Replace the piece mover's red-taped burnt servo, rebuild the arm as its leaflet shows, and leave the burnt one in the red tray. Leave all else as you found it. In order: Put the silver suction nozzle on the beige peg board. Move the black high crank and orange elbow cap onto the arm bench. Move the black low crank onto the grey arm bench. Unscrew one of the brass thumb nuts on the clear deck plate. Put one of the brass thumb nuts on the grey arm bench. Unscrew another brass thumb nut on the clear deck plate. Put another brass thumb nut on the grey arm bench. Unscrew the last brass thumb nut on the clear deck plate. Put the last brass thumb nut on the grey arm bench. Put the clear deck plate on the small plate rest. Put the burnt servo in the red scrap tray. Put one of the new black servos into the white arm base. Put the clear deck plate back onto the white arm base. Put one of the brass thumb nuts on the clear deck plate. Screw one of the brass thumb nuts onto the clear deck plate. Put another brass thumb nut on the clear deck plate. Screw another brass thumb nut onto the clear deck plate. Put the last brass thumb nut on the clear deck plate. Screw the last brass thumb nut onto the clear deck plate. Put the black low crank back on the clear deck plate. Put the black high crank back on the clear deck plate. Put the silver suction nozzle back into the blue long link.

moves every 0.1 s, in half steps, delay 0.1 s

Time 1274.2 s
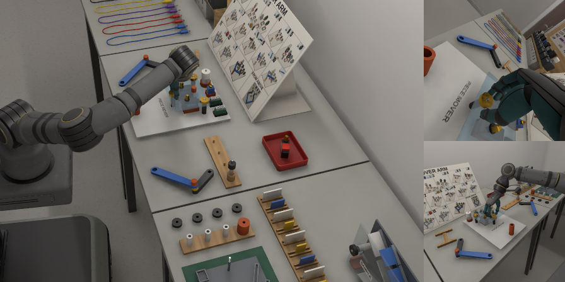C544 R476765571501600500483500599034t512515604i518561605m503561605e424733496

Rt500501500i499502500
Ri500497501
hold
Rt499502500i500497500
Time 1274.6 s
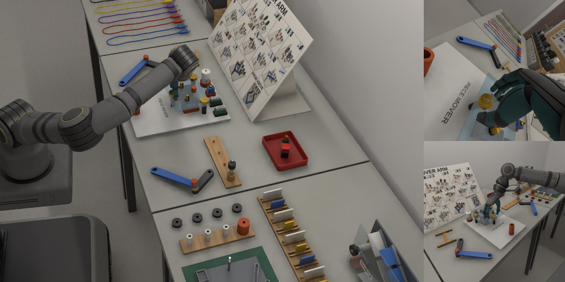C544 R476765571501600500483500599041t514513604i518567605m504565605e424733496

hold
Ri500499500
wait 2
R496502500
R492502500500500502500t500505500i500497500m500499500
R490502500t500502500i500499500
